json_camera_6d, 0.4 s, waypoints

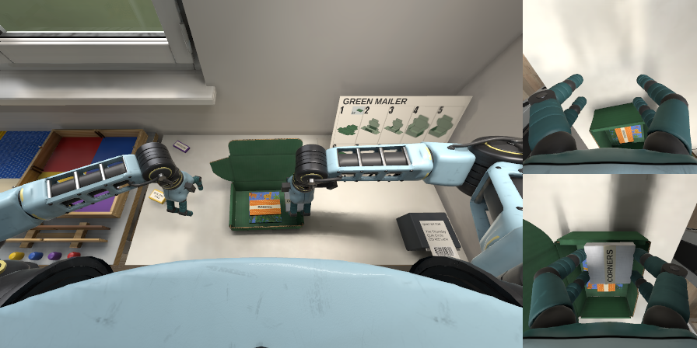R 107 84 608, 1 47 88, 4 88 -47, 58, tips 19 -37 131, 19 37 131, -19 37 131, -19 -37 131. L -228 78 616, 0 47 88, 22 -86 45, 71, tips 19 44 131, 19 -44 131, -19 -44 131, -19 44 131. Base. Head 0 62. Camera 1472, 0 -47 -88
{"right": {"position": [0.107, 0.084, 0.608], "rotation": [0.999, -0.039, 0.013, 0.041, 0.883, -0.467], "gripper": 0.058, "thumb": [0.019, -0.037, 0.131], "index": [0.019, 0.037, 0.131], "middle": [-0.019, 0.037, 0.131], "ring": [-0.019, -0.037, 0.131]}, "left": {"position": [-0.228, 0.078, 0.616], "rotation": [-0.975, -0.196, 0.108, 0.224, -0.863, 0.454], "gripper": 0.071, "thumb": [0.019, 0.044, 0.131], "index": [0.019, -0.044, 0.131], "middle": [-0.019, -0.044, 0.131], "ring": [-0.019, 0.044, 0.131]}, "base": [0.000, 0.000, 0.000], "head": [-0.001, 1.083]}

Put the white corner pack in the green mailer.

{"right": {"position": [0.042, 0.095, 0.648], "rotation": [0.999, -0.030, 0.017, 0.034, 0.884, -0.466], "gripper": 0.043, "thumb": [0.019, -0.024, 0.129], "index": [0.019, 0.016, 0.128], "middle": [-0.019, 0.017, 0.128], "ring": [-0.019, -0.017, 0.128]}, "left": {"position": [-0.358, 0.050, 0.651], "rotation": [-0.938, -0.307, 0.161, 0.347, -0.831, 0.436], "gripper": 0.071, "thumb": [0.019, 0.044, 0.131], "index": [0.019, -0.044, 0.131], "middle": [-0.019, -0.044, 0.131], "ring": [-0.019, 0.044, 0.131]}, "base": [0.000, 0.000, 0.000], "head": [-0.001, 1.082]}
